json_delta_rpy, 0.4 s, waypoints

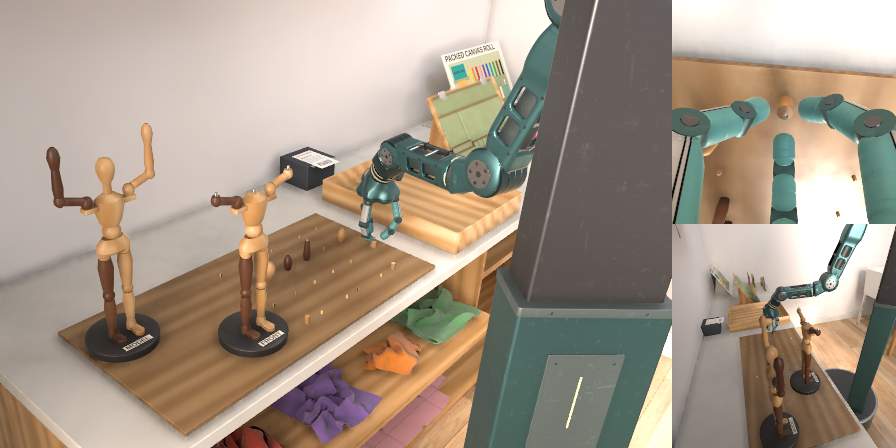R 461 225 50, 0 0 -100, -93 -36 0, 27, tips 0 -22 153, 19 11 153, -18 11 153. Base. Camera -921 451 785, 88 -9 -46, -7 -100 6

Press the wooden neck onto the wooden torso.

{"arm": {"position": {"x": 0.4, "y": 0.2, "z": -19.4}, "rotation": {"roll": 0.1, "pitch": -0.1, "yaw": 0.0}, "grip": 0.10, "thumb": {"thumb_x": 0.0, "thumb_y": 5.0, "thumb_z": 0.0}, "index": {"index_x": -5.0, "index_y": -3.0, "index_z": 0.0}, "middle": {"middle_x": 5.0, "middle_y": -3.0, "middle_z": 0.0}}}
